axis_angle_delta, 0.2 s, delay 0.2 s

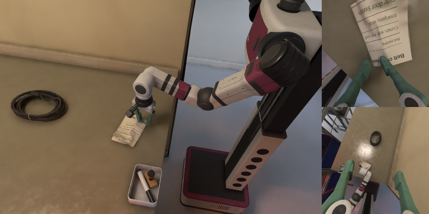R 513 59 638, 50 10 -86, 4 -99 -9, 100. L 471 146 34, 0 0 -100, 97 -26 0, 24. Camera 347 746 812, 6 -66 -75, -99 -16 6

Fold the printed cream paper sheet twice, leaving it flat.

right position: 0.0 0.0 0.0
left position: 0.0 0.0 -1.9; rotation: -0.18 -0.97 0.15 0.2
